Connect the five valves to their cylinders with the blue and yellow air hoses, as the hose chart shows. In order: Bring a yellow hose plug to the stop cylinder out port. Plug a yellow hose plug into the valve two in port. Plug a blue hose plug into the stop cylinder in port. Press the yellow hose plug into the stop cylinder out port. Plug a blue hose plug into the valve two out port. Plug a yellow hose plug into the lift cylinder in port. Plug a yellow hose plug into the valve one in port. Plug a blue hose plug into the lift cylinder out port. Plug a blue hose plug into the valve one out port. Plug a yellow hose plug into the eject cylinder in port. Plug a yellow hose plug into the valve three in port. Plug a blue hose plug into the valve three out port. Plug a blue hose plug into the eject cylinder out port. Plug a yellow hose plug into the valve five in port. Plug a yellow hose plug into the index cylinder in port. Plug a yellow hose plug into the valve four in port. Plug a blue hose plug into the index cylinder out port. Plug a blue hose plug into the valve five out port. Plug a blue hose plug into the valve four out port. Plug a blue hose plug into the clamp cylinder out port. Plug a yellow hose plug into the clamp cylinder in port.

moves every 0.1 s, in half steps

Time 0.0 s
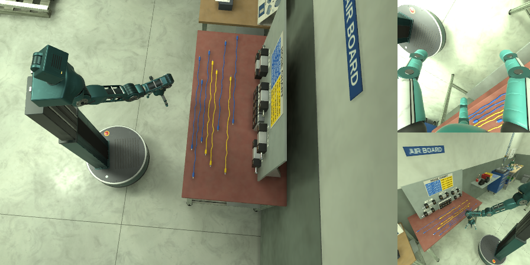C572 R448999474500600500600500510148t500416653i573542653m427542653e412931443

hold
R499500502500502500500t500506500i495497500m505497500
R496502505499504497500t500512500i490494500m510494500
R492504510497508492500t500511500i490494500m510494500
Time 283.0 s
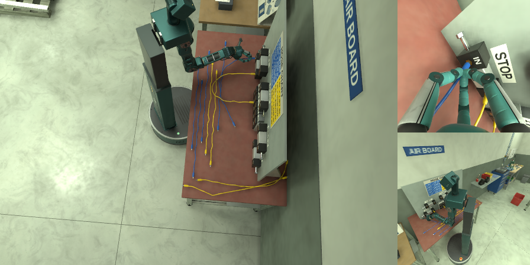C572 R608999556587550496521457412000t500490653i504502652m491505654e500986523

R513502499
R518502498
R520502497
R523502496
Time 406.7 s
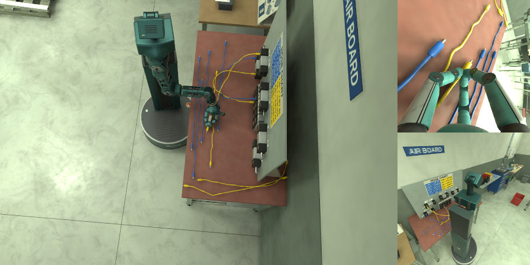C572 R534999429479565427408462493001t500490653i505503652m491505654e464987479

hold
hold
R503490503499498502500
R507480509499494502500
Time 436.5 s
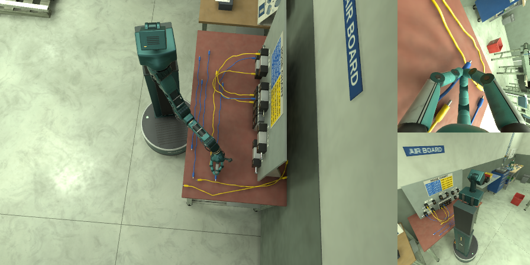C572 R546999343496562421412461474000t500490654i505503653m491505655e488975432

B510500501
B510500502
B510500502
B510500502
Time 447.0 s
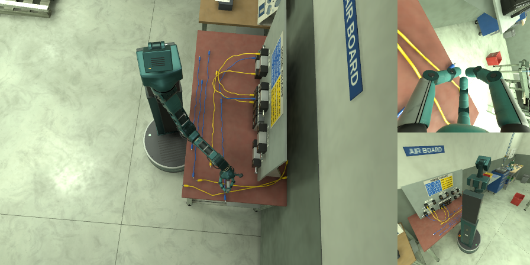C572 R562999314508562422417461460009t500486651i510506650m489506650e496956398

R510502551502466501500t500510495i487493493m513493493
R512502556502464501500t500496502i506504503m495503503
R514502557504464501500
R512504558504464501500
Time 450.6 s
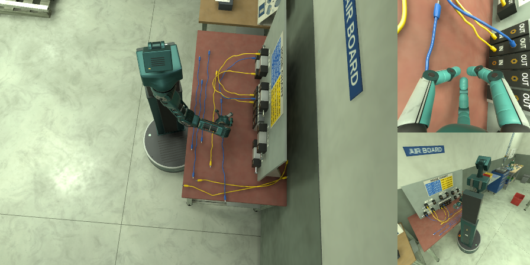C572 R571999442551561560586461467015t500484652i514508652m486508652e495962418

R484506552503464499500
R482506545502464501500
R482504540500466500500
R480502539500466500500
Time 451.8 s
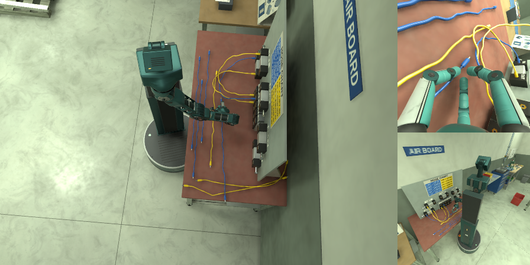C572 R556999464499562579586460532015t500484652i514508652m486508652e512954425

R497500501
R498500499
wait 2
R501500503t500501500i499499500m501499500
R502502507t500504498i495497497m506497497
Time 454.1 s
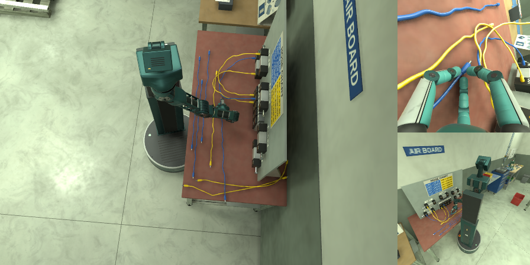C572 R557999471499562579587461532014t500485652i513508652m487508653e518950428

hold
hold
hold
Rt500505500i496498500m505497500
R500502500
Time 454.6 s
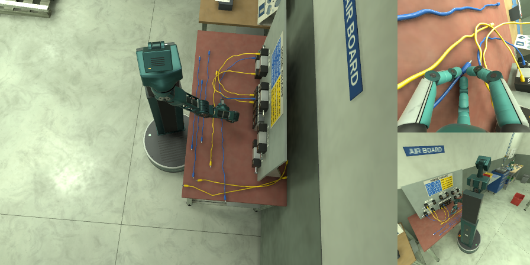C572 R557999470499562578587461531011t500487652i512507653m488507653e519950428

R499502502t500505500i496498500
Rt500505500i496497500m505497500
Rt500505500i496498500m506497499
Rt500506499i496497500m507496499
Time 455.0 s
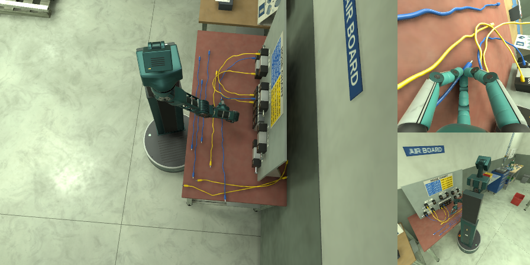C572 R557999470499562579586461532004t500490654i508504653m490506654e519949428

R500502500t500501499i495497500m503498498
R500504500i495497500
Rt500503498i498499499m505497497
Rt500510496i493496495m512493494
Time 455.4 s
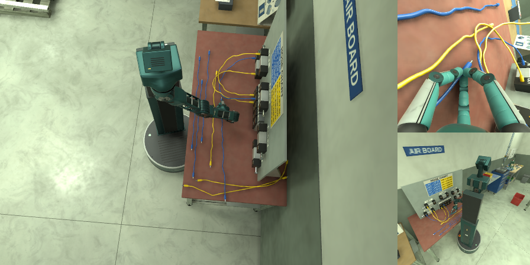C572 R557999470499561579586461531003t500489654i506504654m490506654e519949428

Ri492495494
hold
hold
hold
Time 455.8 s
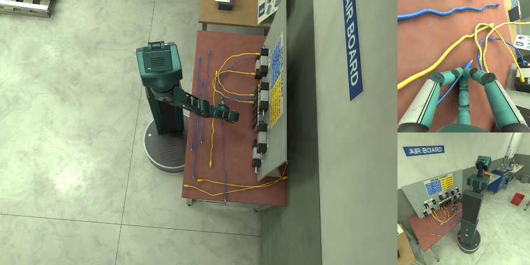C572 R557999470499561579586461531001t500490654i506503652m491505654e519949428

hold
R500500500
R500496500
R500490500i493496496
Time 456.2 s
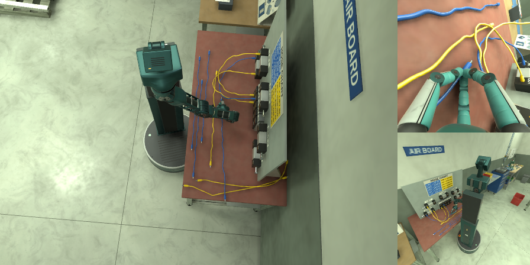C572 R557999470499562579587461532000t500490654i505503652m491505654e518950428

R499486502
hold
R498496499
hold
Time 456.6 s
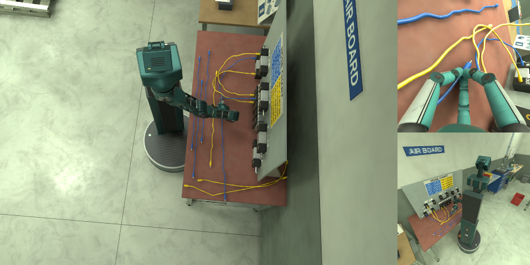C572 R557999470499562578586461532000t500490654i505503652m491505654e516952428

hold
hold
R502496501500504500500
R501490503502508501500
R499480502503516499500
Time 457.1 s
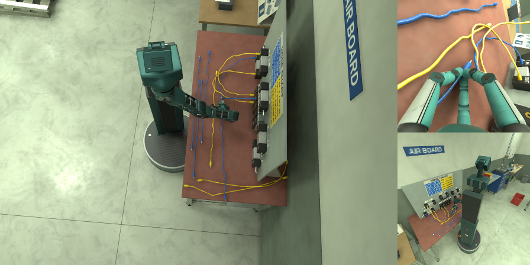C572 R557999471501562579587461529000t500490654i505503652m491505654e514953428

R499470504503522499500
R498464506503528499500
R500460506504530500500t500510495i492496496m513493493
R499462508504532500500t500509495i494496496m512493493
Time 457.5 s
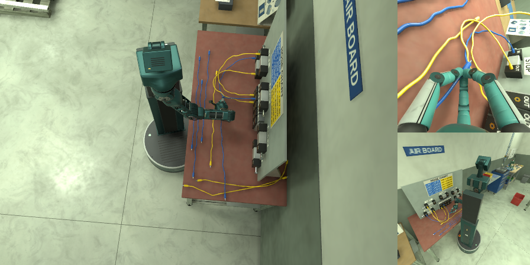C572 R557999471514561578591460514000t500490654i505503652m491505654e500960427

R503466510503532499500
R505468510503532499500m511493494
R506468511503532499500t500509496
R506470513503534499500
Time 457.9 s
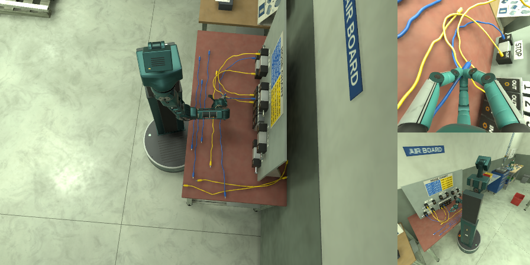C572 R559999473535560572591460489000t500490654i505503652m491505654e489964427

R507470516503534499500
R511470517503532499500
R512468520503532499500
R512468520502532501500
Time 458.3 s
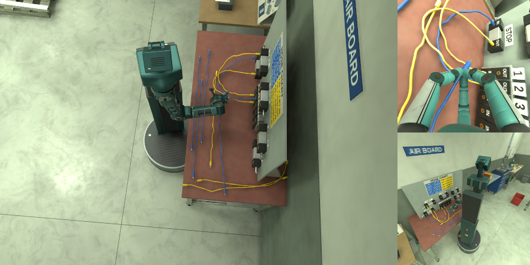C572 R562999477552559562585460467000t500490654i505503652m491505654e481965427

R511468521500532500500
R515466523500532500500
R516462524500532500500
R521458528500532500500
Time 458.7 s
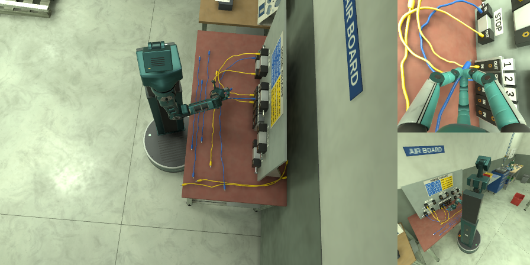C572 R565999481564559548576460448000t500490654i505503652m491505654e477966428

R524458533500532500500
R528456537501532498500
R534454539501532498500
R539452543500532500500
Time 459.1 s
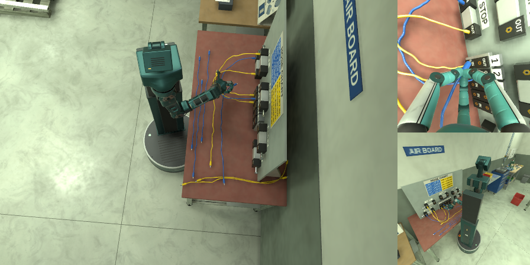C572 R571990488574559532561459432000t500490654i505503652m491505654e481965432

R539452548502532501500
R536456546503530499500
R531462542501526498500
R522472530500518500500
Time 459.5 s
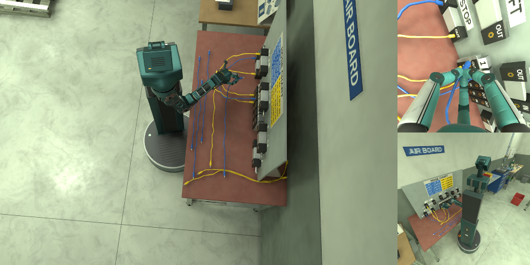C572 R578981496579559517547460421000t500490654i505503652m491505654e489962440

R514480518500512500500
hold
hold
R498500499
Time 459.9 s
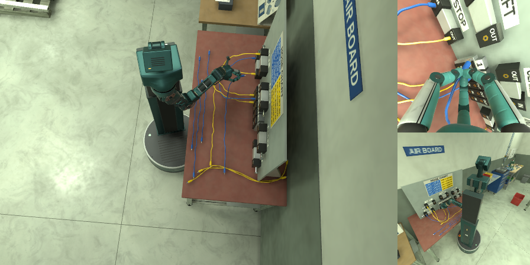C572 R581978499580559511541460418000t500490654i505503652m491505654e491961443

hold
hold
hold
hold
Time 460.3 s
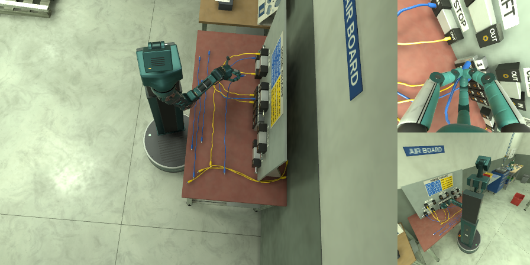C572 R581978500580559511541460418000t500490654i505503652m491505654e491961443

hold
hold
hold
R507496505500504500500
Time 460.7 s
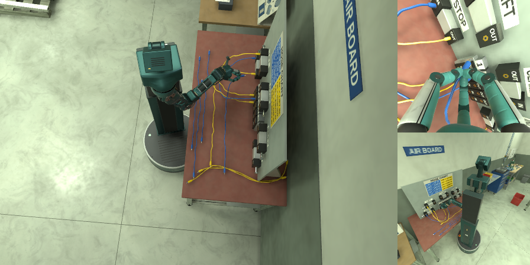C572 R581978499580559511541460418000t500490654i505503652m491505654e491961443

R513490511500508500500
R522482521500512500500
R531478531500518500500
R537478536501522498500
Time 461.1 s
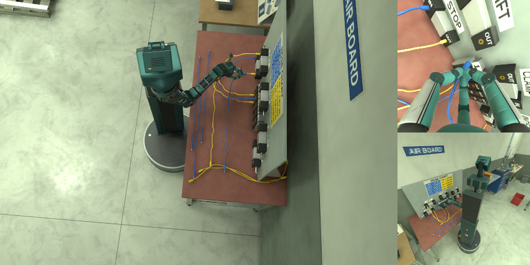C572 R585975503581559504533460415000t500490654i505503652m491505654e496958448

R539480537501522498500
R536486529501518498500
R532490521500512500500
R528496511500508500500
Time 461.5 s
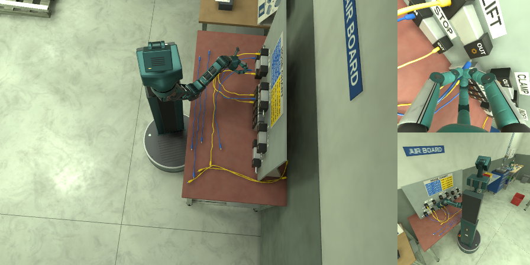C572 R592972509581558494522460411000t500490654i505503652m491505654e503953457

R525500503
R518510498
R512516496
R507514498
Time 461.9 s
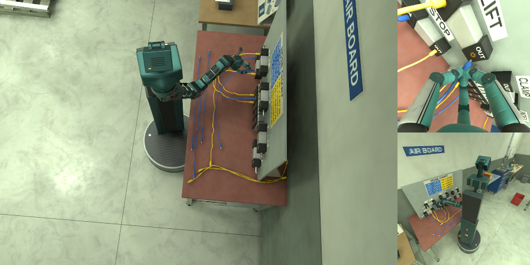C572 R597973510581558492520459411000t500490654i505503652m491505654e505951458

R504510500
hold
hold
hold
R506498500
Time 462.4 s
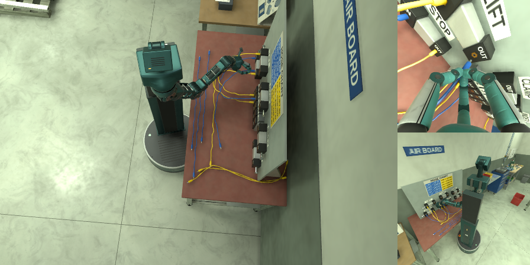C572 R598975510581558492520460411000t500490654i505503652m491505654e505951458

R515498500
R522498500
R520500499
R513500499
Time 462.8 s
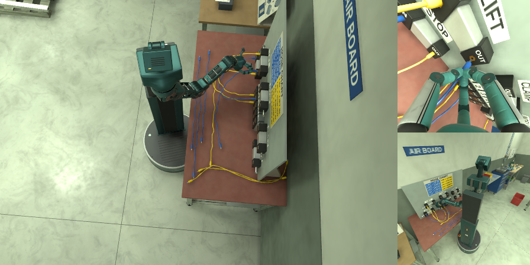C572 R602975510581558492520459411000t500490654i505503652m491505654e508949458

R509500499
R506500500
R506500500
R506500500
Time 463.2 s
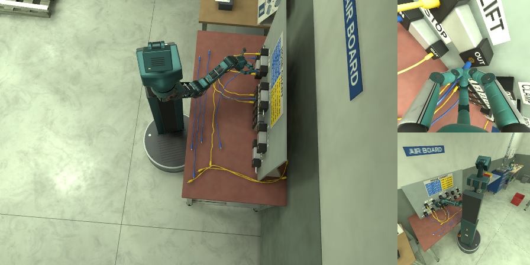C572 R603975510581558492520459411000t500490654i505503652m491505654e509948459

R505500498
R505500498
R507498498
R509498499
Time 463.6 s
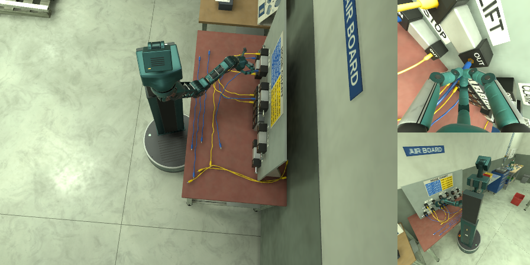C572 R604974509581558492520460411000t500490654i504503652m491505654e510948459

R511498500
hold
hold
R505500498
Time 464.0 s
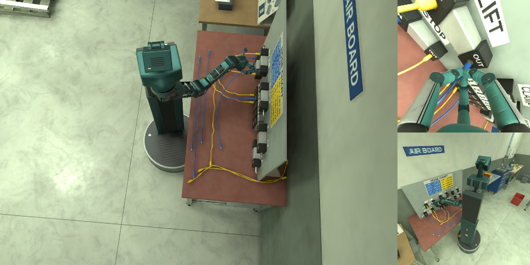C572 R605974510581558492520460411000t500490654i505503652m491505654e510947459

hold
hold
hold
hold
R502500501500500500500
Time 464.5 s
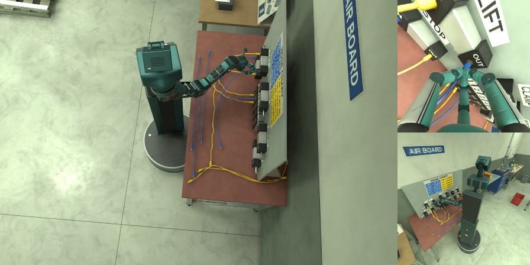C572 R605974509581558492520460411000t500490654i505503652m491505654e510947459

hold
R503500499
hold
R503500499
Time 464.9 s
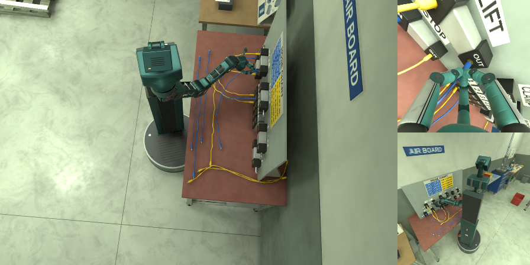C572 R605974509581558492520460411000t500490654i505503652m491505654e510947459

Rt500506497i497498498m508496495
R505498498t500498498i504502500m500500497
Rt500493498i509505500m495503498
Rt500493499i510506501m494504499
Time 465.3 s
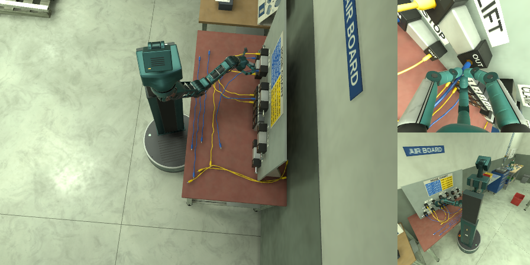C572 R605974509581558492520460411008t500486652i509505651m489506652e510947459

Rt500493500m494504500
Rt500497500m497502500
hold
Rt500501500
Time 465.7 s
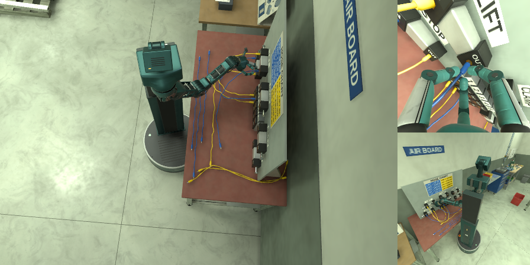C572 R606974509581558492520460411019t500482652i515509653m485509652e511947459

R496500500
R496500500499500497500
R496502499499500491500
R496504499500498485500
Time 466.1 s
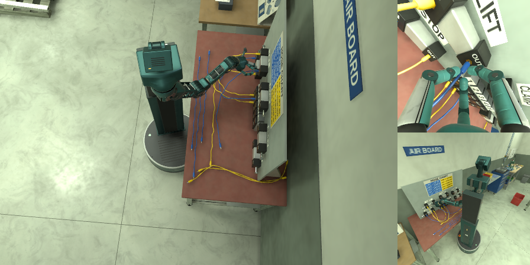C572 R605974509583555492518459411018t500483652i515509653m485509652e509948459

R494504498499498480500
R496504499497498480500
R496504499497498480500
R496504499497498480500
